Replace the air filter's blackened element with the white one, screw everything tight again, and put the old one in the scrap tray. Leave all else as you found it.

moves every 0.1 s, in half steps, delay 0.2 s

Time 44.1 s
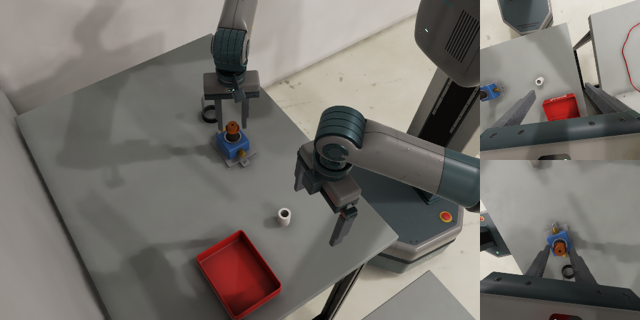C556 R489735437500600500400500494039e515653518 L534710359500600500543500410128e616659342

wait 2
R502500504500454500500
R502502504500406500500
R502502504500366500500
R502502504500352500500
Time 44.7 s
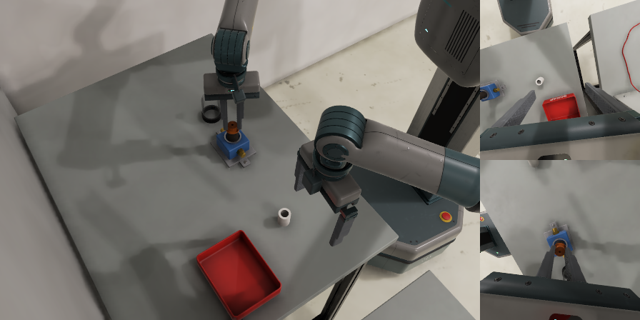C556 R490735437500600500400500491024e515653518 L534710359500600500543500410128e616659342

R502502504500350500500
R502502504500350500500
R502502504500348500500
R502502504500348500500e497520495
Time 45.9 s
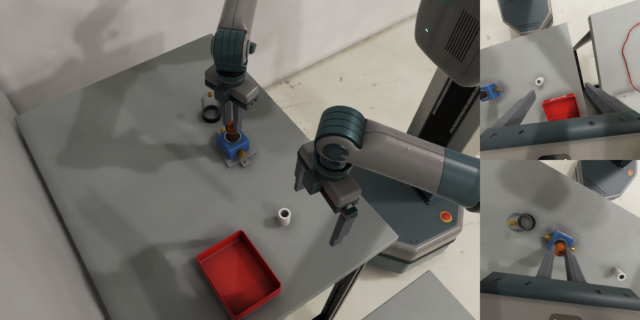C556 R490735437500600500583500444024e513661520 L534710359500600500543500410128e616659342

R502502504500350500500e499514492
R502502504500350500500
R500502503500348500500
R500502503500348500500
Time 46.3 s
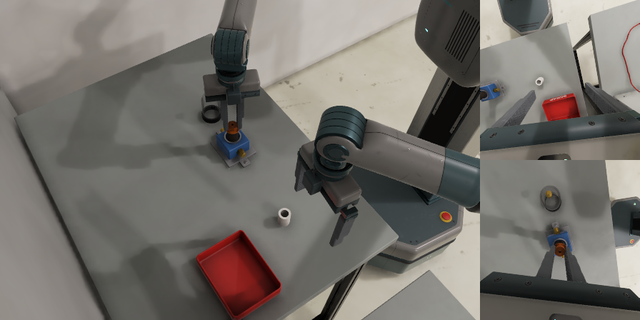C556 R490735437500600500599500515024e513664520 L534710359500600500543500410128e616659342

R499502504500348500500
R499502504500348500500
R499502504500348500500
R499502504500348500500
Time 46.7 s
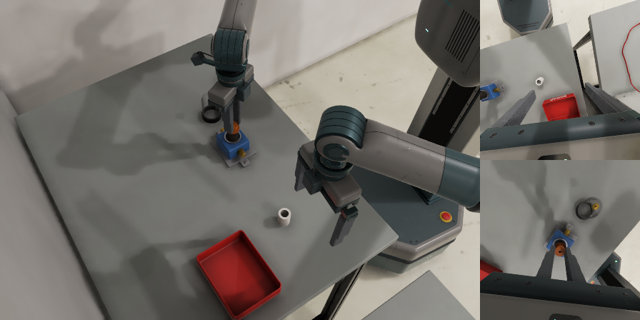C556 R490735437500600500546500589024e513665520 L534710359500600500543500410128e616659342

R499502504500348500500e501508493
R500502503500348500500
R500502503500350500500
R500502503500382500500
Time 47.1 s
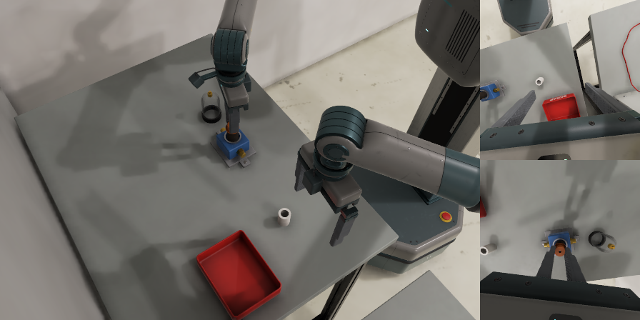C556 R490735437500600500463500593024e513667520 L534710359500600500543500410128e616659342

R500502503500428500500
hold
hold
hold
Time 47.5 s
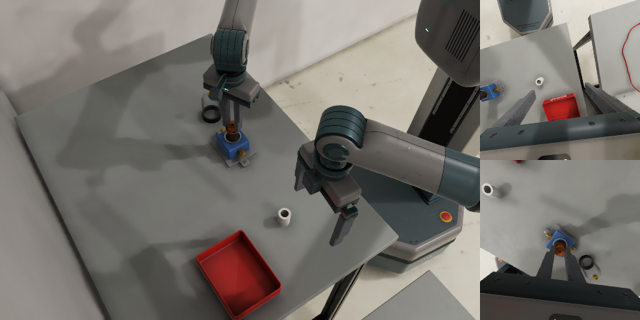C556 R490735437500600500412500548024e513667520 L534710359500600500543500410128e616659342

hold
R500498503
hold
hold
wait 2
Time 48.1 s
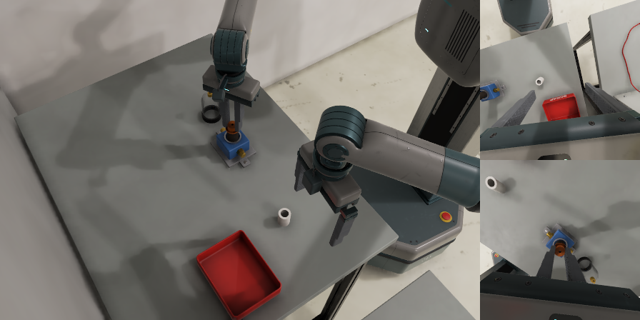C556 R490735437501600500410500544024e513667519 L534710359500600500543500410128e616659342

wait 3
R502498501500500500519
hold
hold
R503498502
R502498504500502500500
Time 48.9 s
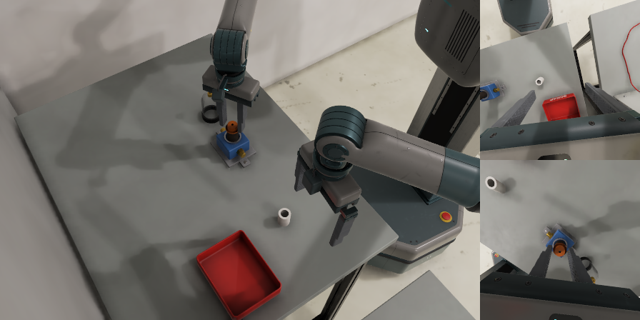C556 R489735437501600500410500544043e513667519 L534710359500600500543500410128e616659342

R502500504499536502500
R501502506499580502500
R501502506499618502500
R501500506500638500500
